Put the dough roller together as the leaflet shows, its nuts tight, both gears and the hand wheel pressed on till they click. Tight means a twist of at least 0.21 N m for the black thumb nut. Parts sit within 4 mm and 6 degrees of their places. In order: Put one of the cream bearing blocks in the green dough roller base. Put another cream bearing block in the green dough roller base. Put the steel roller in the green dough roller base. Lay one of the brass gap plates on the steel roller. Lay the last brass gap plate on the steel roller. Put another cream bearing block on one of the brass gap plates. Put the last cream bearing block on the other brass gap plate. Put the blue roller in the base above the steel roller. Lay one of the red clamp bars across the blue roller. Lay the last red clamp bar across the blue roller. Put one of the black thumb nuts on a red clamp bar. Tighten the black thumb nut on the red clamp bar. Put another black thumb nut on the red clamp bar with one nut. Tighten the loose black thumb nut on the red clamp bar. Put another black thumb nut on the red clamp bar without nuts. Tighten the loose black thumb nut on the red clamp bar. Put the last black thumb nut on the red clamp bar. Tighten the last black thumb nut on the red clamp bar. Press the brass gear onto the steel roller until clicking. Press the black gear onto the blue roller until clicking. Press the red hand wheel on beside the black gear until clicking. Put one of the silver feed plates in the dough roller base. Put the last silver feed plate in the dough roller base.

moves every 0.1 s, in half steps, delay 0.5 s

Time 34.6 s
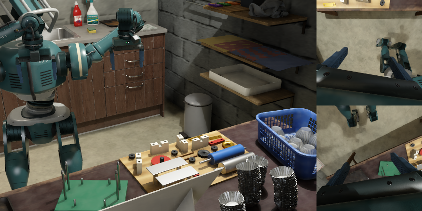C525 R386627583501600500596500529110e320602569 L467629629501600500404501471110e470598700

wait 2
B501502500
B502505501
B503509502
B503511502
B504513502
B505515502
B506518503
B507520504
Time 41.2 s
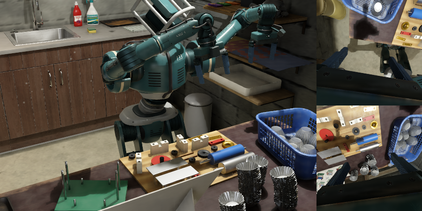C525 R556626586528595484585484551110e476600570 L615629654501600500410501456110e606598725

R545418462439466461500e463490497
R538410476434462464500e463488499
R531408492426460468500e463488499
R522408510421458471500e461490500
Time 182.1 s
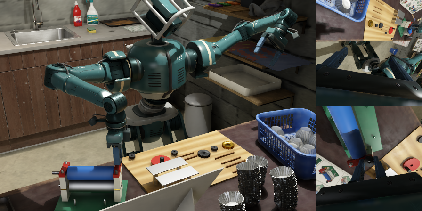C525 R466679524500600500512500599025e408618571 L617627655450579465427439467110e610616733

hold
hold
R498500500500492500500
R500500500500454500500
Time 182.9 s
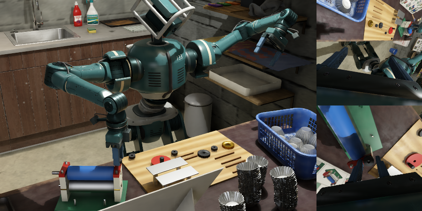C525 R466679524500600500516500599034e408617571 L617628655450579465427439468110e610616733

R500500502500388500500
R498502500500386500500
R500500500500384498500e498504500
R500500500500386498500
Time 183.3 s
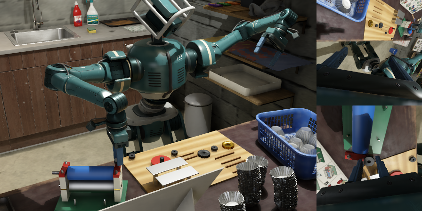C525 R466679524500600500444499583034e408619571 L617628655450579465428439468110e610616733

R500500500498386500500
R500500500498386500500e500502500
R500500500500386500500
R500500500500388500500
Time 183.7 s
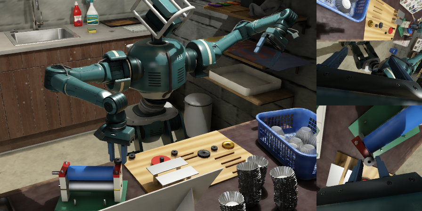C525 R466679524500600500403500524034e408620571 L617628655450579465427439468110e610616733

R500500500500386500500
R500500500500386500500e500500500
R500500500500386500500
R500500500500386500500
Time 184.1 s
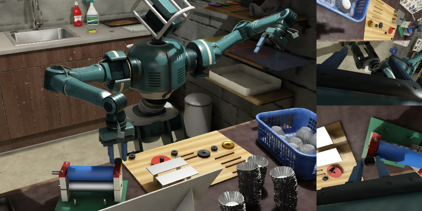C525 R466679524500600500417500444034e407621571 L617628655450579465427439468110e610616733

R500500500500386500500
R500500500500386500500e500500500
R500500500500386500500
R500500500500386500500
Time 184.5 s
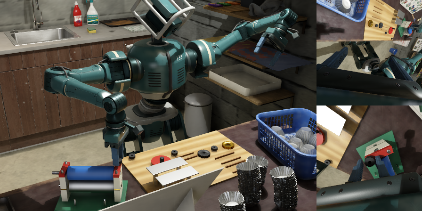C525 R466679524500600500498500400034e407622570 L617628655450579465428439468110e610616733

R500500498500386500500
R500500498500386500500e500500500
R500500500500386500500
R500500502500386500500
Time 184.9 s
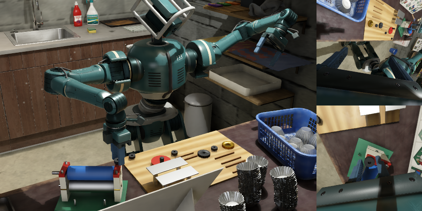C525 R466679524500600500574500433034e407623570 L617628655450579465427439468110e610616733

R500500500500394500500
R500500500500434500500
R500500500500474500500
hold
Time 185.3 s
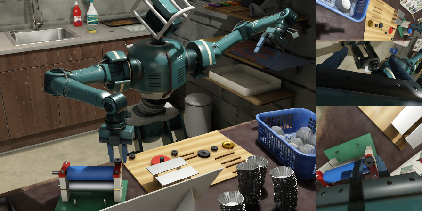C525 R466679524500600500600500499034e407623570 L617628655450579465427439468110e610616733

hold
R500500500500502500466
hold
hold
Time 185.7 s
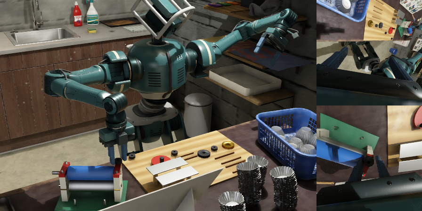C525 R466679524500600500582500558034e407624570 L617628655450579465427439468110e610616733

hold
R502500502500508500500e498494502
R502500502500546500500e498494502
R502500502500588500500
R502500502500610500500
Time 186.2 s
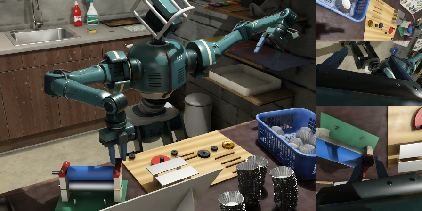C525 R466679524500600500582500557027e407624570 L617628655450579465427439468110e610616733

R502500502500616500500e500490502
R502500502500614500500
R502500502500616500500
R502500502500614500500
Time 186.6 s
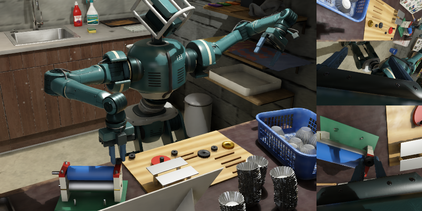C525 R465679524500600500589500545025e407624570 L617628655450579465427439468110e610616733

R502500502500614500500
R502500502500616500500e498494502
R502500502500616500500
R502500502500614500500
